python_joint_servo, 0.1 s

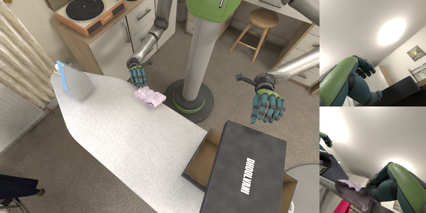R joints 2 8 -1 81 135 -60 -122, 533 -110 902, 66 73 -17, 6 17 98, 0, tips 15 39 125, 22 51 126, 4 48 126, -13 47 121, -28 49 110. L joints 23 76 -59 116 -71 -67 133, 543 380 1058, 96 10 -25, -24 -5 -97, 47, tips 15 -16 124, 21 -77 125, 4 -78 125, -13 -78 122, -28 -80 109. Camera 900 217 1588, -39 -25 -89, -51 86 -2
right.servo_j([0.038, 0.137, -0.010, 1.407, 2.355, -1.050, -2.124])
right.gripper.move(0.000)
right.move_thumb(0.015, 0.039, 0.125)
right.move_index(0.022, 0.051, 0.126)
right.move_middle(0.004, 0.048, 0.126)
right.move_ring(-0.013, 0.047, 0.121)
right.move_little(-0.028, 0.049, 0.110)
left.servo_j([0.393, 1.324, -1.029, 2.031, -1.232, -1.169, 2.316])
left.gripper.move(0.047)
left.move_thumb(0.015, -0.016, 0.124)
left.move_index(0.021, -0.077, 0.125)
left.move_middle(0.004, -0.078, 0.125)
left.move_ring(-0.013, -0.078, 0.122)
left.move_little(-0.028, -0.080, 0.109)

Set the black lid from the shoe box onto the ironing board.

right.move_thumb(0.016, 0.056, 0.119)
right.move_index(0.020, 0.040, 0.122)
right.move_middle(0.005, 0.043, 0.123)
right.move_little(-0.028, 0.049, 0.109)
left.servo_j([0.380, 1.308, -1.035, 1.996, -1.268, -1.192, 2.346])
left.move_middle(0.004, -0.077, 0.125)
left.move_ring(-0.012, -0.078, 0.122)
